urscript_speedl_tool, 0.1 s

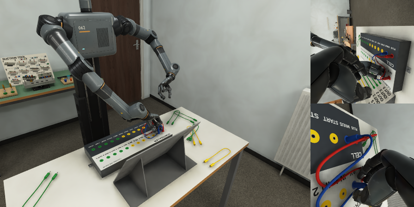R 27 685 950, 48 85 -22, 35 4 94, 25, tips 17 26 124, 25 67 125, 6 69 125, -13 40 66. L 86 540 1132, 24 68 -70, 94 1 33, 25, tips 17 -26 123, 25 -67 125, 6 -67 124, -13 -40 67. Base. Camera 763, 1 46 89, 100 -2 0

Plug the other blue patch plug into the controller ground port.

speedl(in_tool([0.026, -0.007, -0.084, 0.00, 0.00, 0.00]), a=5) # right
rq_move(189) # right
set_thumb([0.000, 0.000, 0.000]) # right
set_index([0.000, 0.000, 0.000]) # right
set_middle([0.000, 0.000, 0.000]) # right
set_ring([0.000, 0.000, 0.000]) # right
speedl(in_tool([-0.048, 0.026, 0.049, -0.13, 0.18, -0.50]), a=5) # left
rq_move(190) # left
set_thumb([0.000, 0.000, 0.000]) # left
set_index([0.000, 0.000, 0.000]) # left
set_middle([0.000, 0.000, 0.000]) # left
set_ring([0.000, 0.000, 0.000]) # left
set_base([0.000, 0.000, 0.00])
